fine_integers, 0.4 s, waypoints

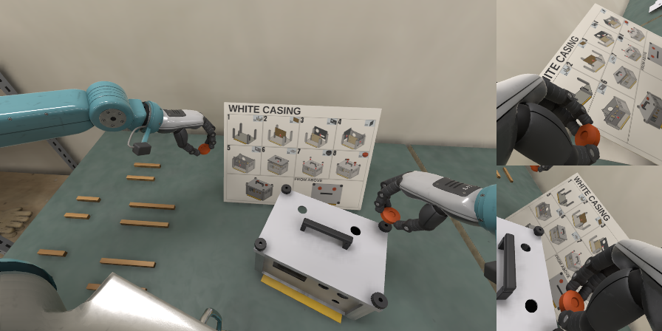R 414 -128 1083, 11 11 -99, 67 72 15, 22, tips 15 28 124, 24 65 126, 6 66 125. L 453 304 1058, 18 -16 -97, -85 46 -24, 22, tips 15 -29 124, 25 -66 125, 6 -65 125. Base. Head 23 47. Camera 117 32 1441, 62 27 -73, 40 -92 0
41358,-12757,108304,11269,28608,2117,2235,1505,2783,12400,2432,6465,12568,580,6572,12490,45292,30412,105844,-15462,26189,-3515,2167,1453,-2881,12367,2452,-6582,12511,587,-6515,12476,0,0,0,4088,8240

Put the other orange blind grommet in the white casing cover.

41329,-10783,107397,11424,29006,730,784,1708,4487,11902,2263,5478,12271,601,5815,12159,40529,24988,107774,-11419,27693,-4910,673,1752,-4980,11663,2148,-5383,12111,581,-5698,12175,-12,-16,1,4082,8241
